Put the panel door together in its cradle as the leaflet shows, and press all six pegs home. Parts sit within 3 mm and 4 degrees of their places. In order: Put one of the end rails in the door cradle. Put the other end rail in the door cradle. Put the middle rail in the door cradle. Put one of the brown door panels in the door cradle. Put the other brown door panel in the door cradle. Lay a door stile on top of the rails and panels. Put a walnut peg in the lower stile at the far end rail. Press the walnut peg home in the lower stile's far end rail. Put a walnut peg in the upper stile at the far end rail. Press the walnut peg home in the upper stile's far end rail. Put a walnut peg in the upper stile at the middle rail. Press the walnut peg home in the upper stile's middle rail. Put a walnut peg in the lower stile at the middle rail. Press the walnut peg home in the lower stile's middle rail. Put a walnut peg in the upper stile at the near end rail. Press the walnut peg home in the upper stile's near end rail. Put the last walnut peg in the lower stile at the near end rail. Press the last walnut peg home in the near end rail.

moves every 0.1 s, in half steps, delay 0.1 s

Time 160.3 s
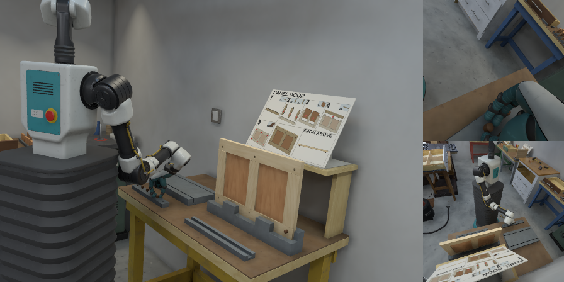C511 R446645645500600500406500535015t515531624i524561625m506561625r490540566l478539559e434595571

Rt500504500i500495500m500495500
Rt500504500i500494500m500495500
Rt500499500i500499500m500495500
Rt500504499i499497499m500499499
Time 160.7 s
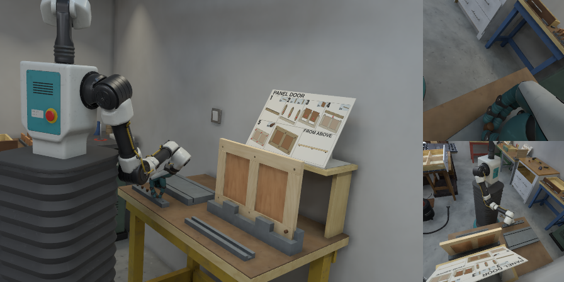C511 R446645645500600500406500535007t515534625i524556626m506555626r490540566l478539559e434595571

Rt501511497i499496498m500498498r500500498l501500499
Rt501513496i499495498m500498498r500500497l501500497
Rm499497498
R498492498i499493498m499495498r500500497l501500497
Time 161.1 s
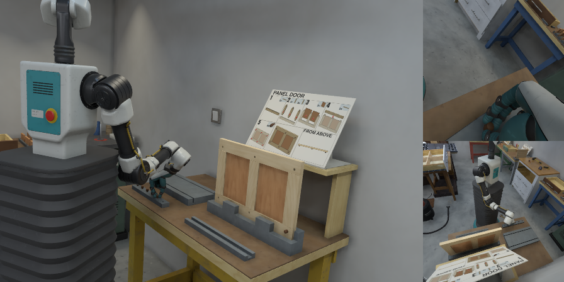C511 R446645645500600500406500535005t515535624i524556626m507555625r490540564l479539558e434595571

R498472498r500500497l501501498
R501450494502500498500t501510497i498492497l500501498
R517440469505500491500t501510497i497491497r500500497l500500498
R537442439507500483500t501511497l500500498
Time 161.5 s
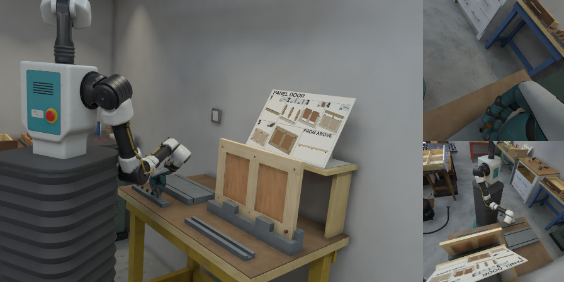C511 R446640645500600501406500535002t515537624i525556626m506552624r490540561l479540555e434596570

R557452414508498472500t502512496i497490496r500501497l500501498
R569462400506496465500t502514496i497489496m500497499l500501498
R574470393501494457500r500501498
R574474395496492452500r500501499l500501499
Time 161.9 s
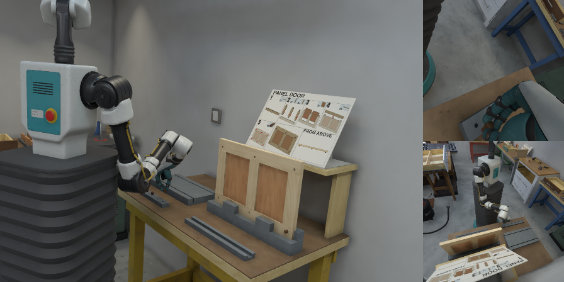C511 R458630629518598507407515534002t515537624i524556626m506552624r490541558l479541552e438600555

R574478397494488448500
R575480399489484445500
R574482405482480442500i497488495r499501499
R571482411477478443500
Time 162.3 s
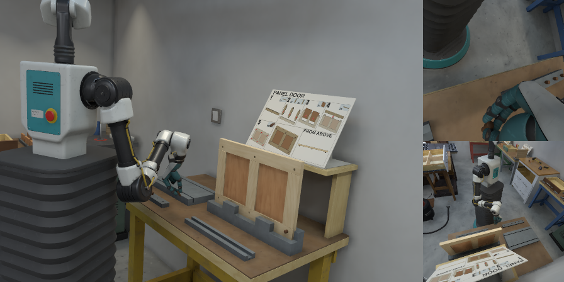C511 R475625608551586507416548526002t515538624i524557626m506552625r490542557l478542551e442601537

R569480416469478446500
R568476422463478449500
R565474429456478453500
R561474437452480457500
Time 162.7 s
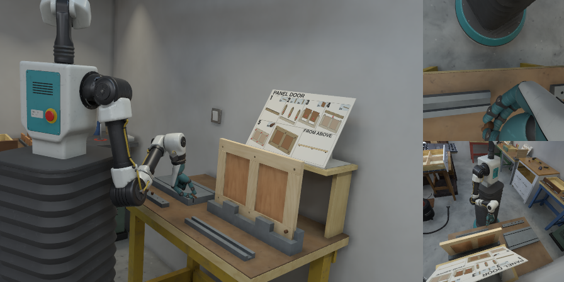C511 R491620590578562504438578501002t515537624i524557626m506552624r490542556l478542551e439601528

R556476444449482462500
R554476447446484464500
R552476447444484467500
R549474450442484469500
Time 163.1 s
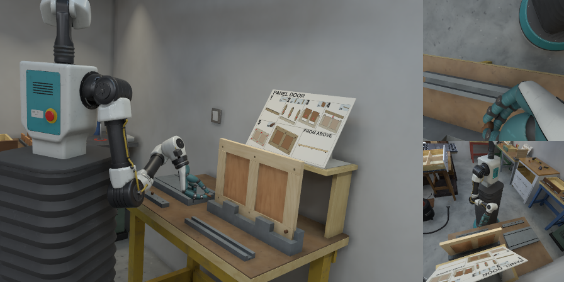C511 R504614577592538498463586465002t515537624i524557626m506552624r490542556l478542551e438601525

R545472454443486471500
R544472456441486473500
R544472458441486473500
R544472458441488473500t501513495m500498499
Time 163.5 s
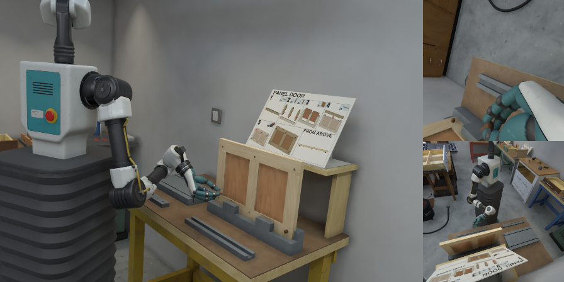C511 R514608567598518497486570430002t515537624i524557626m506552624r490542556l478542551e441599520

R542472461443488475500
R540470459441488475500
R540468461442486477500
R541468463442486477500
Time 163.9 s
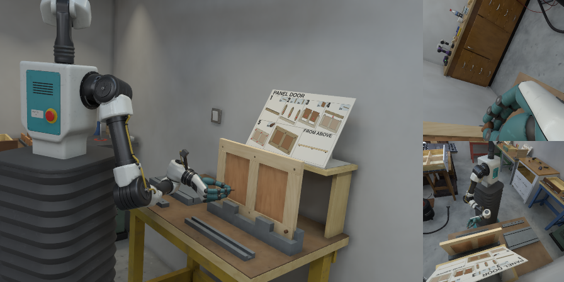C511 R524602558600499503503536407002t515537624i524557626m506552624r490542556l478542551e447595511

R543468463442488477500
R541468465442488477500
R541468467444488477500
R539468467442486477500
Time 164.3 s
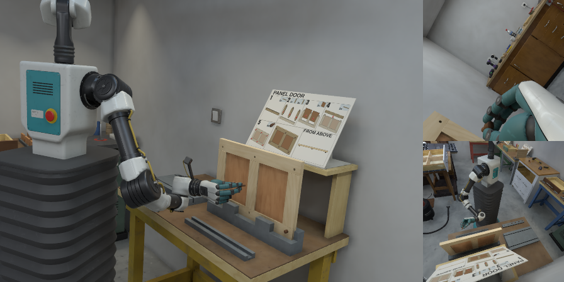C511 R533595550598487516515493401002t515538624i524557626m506552624r490542556l478542551e456586500

R540468469442486477500
R540468471442488477500m501499500
R542468473442488477500
R543468475442488479500
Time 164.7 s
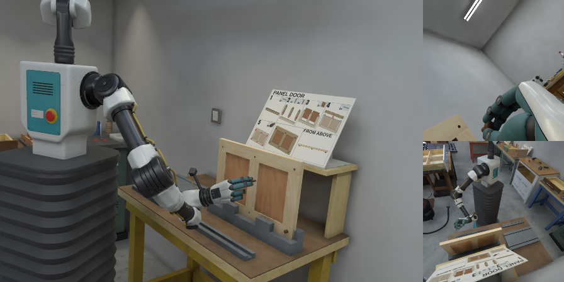C511 R541589544593481532519451415002t515538624i524557626m506552624r490542556l478542551e466573490

R541468479444488479500t502510497i498489496m500499500r500501499
R541466481442488477500t501509497m500501500
R541468481444488477500
R544468485444488477500t501509497
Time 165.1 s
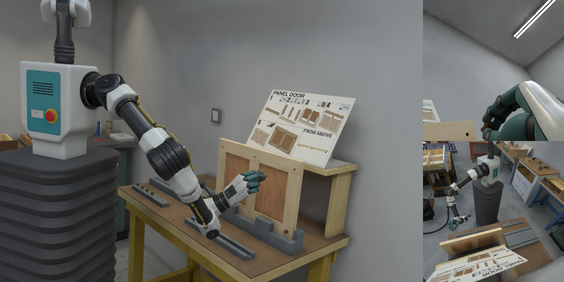C511 R550583539586484548515418445002t515537624i524556626m506552625r490543556l478542551e477557487

R547468490444490477500t502510497i497488495m500499500
R551470500448490478500t502511496i497487495
R555476513457492483500t502513496m500498500
R557482527469494487500m500498499
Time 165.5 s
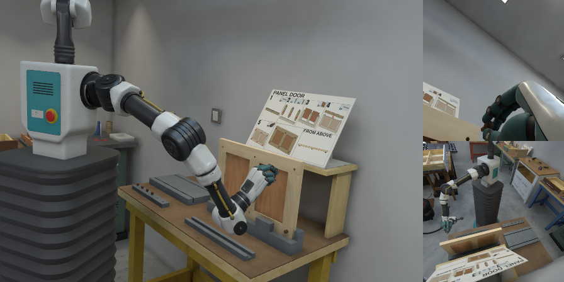C511 R560578537579492560503402483002t515537624i525556626m506553625r490543556l478542551e486544490

R550488532483496493500
R537494528i496487495
R517496519
hold
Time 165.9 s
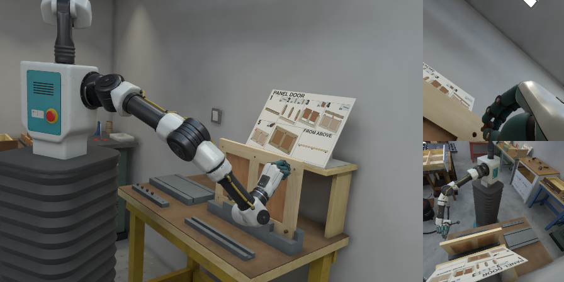C511 R571576543577496564497400498001t514538624i525556626m506553625r490543556l478542551e488546494

R496496503
hold
hold
R501496506t504513495
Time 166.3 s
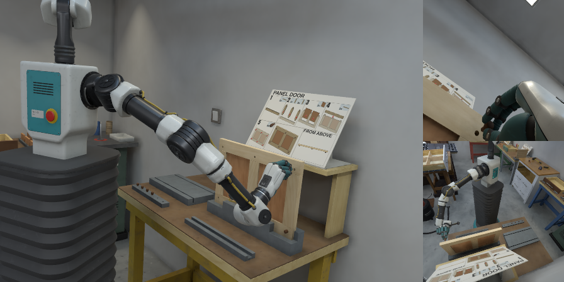C511 R572576544577496564497400497002t514537624i525556626m506553625r490543556l478542551e488547495

R506498511
R506498513
R506496511
R504496510
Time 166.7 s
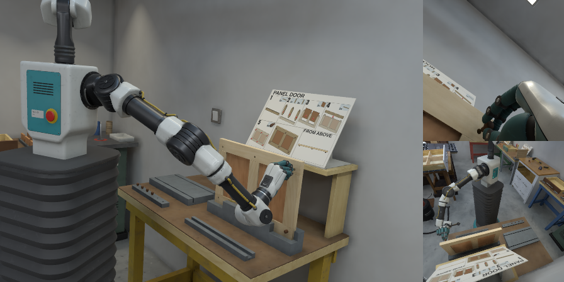C511 R574577545577496564497400497002t515537624i525556626m506552625r490543556l478542551e488549496

R503496508
R503494508
R503496508
R503496508
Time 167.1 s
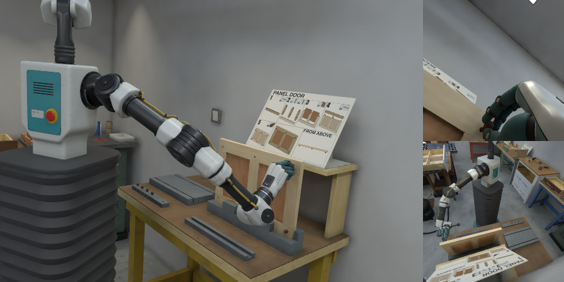C511 R575577546577496564497400497002t515537624i525556626m506552625r490543556l478542551e488551497

R503496508
R501494506
hold
Rt501512496i498493497m500495497
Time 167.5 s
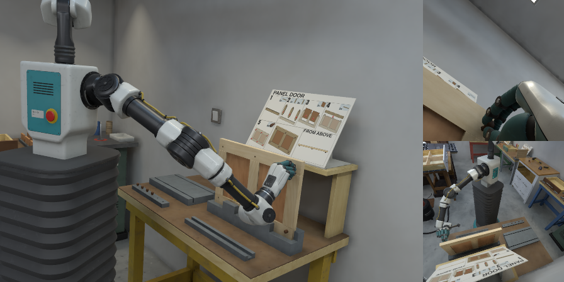C511 R576577547577496564498400497000t515539623i524554626m506552625r490543556l478542551e488552498

hold
hold
hold
hold
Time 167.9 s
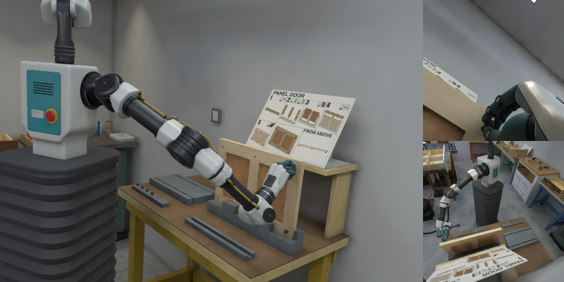C511 R576577547577496564498400497000t516540623i525556626m506552624r490543556l478542551e488552498

R495492505
hold
R495492505
hold
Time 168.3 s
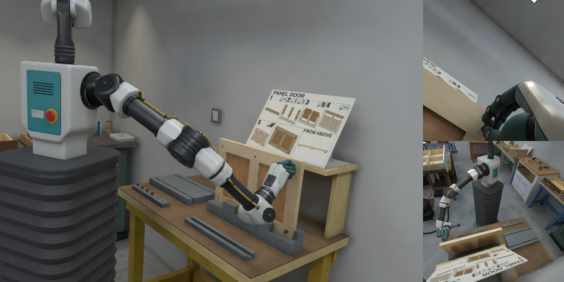C511 R576577547577496564498400497000t516540623i526557626m506551624r490543556l478542551e488552498

hold
hold
R499494504
R501492508
R503494508
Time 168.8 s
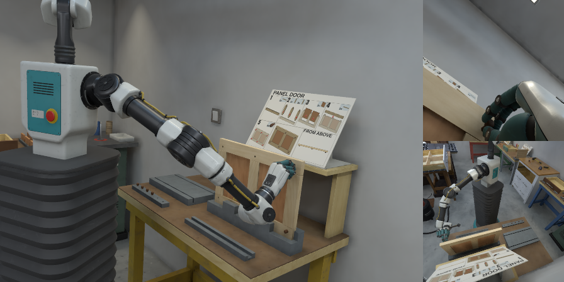C511 R576577548577496564498400497000t516540623i526557626m506551624r490543556l478542551e488551498

R505494507
R505496507
R506494509
R506494509
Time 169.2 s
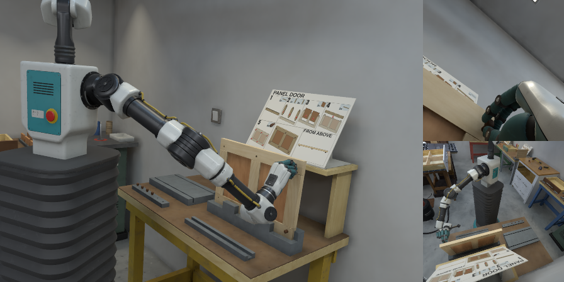C511 R578577549577496564498400497000t516540623i526557626m506551624r490543556l478542551e488553499

R506494509
R506494509
R508494511
hold
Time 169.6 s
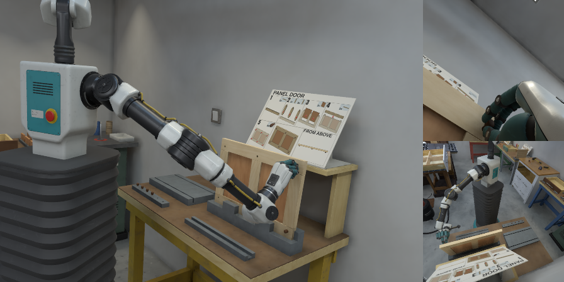C511 R579577550577496564497400497000t516540623i526557626m506551623r490543556l478542551e488554501

R496496503
hold
hold
hold
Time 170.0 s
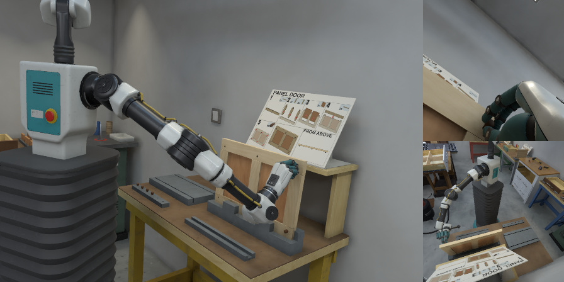C511 R579577550577496564498400497000t516540623i526557626m506551624r490543556l478542551e488555501

hold
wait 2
R500492502
hold
R501492504
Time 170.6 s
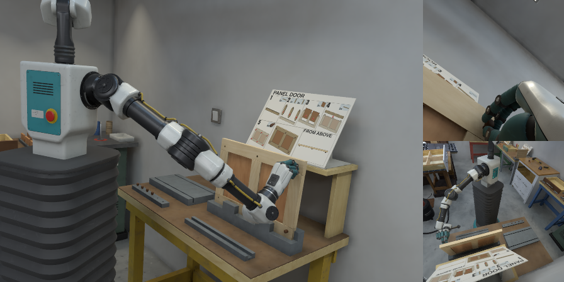C511 R579577550577496564498400497000t516540623i526557626m506551623r490543556l478542551e488555501

R503494506
R503494508
R505494507
R506494509
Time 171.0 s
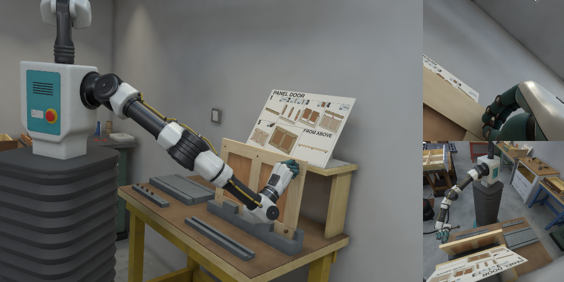C511 R580577550577496564497400497000t516540623i526557626m506551623r490543556l478542551e488555502

R508494509
hold
R496496503
R496494503
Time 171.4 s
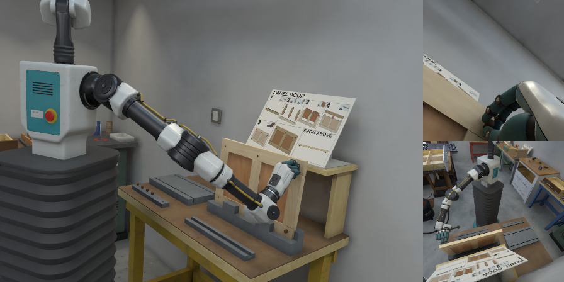C511 R581577550577496564497400497000t516540623i526557626m506551623r490543556l478542551e488556503

hold
hold
hold
hold
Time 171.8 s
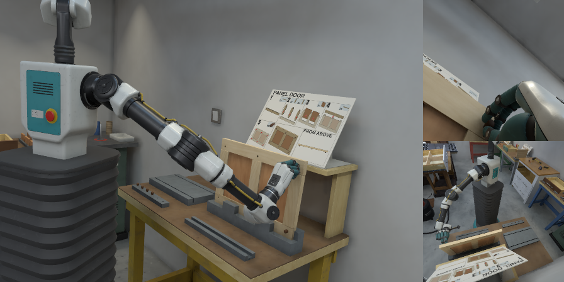C511 R580577550577496564498400497000t516540623i526557626m506551623r490543556l478542551e488556502

R499492504
R501492504
hold
R501492504
R503492506
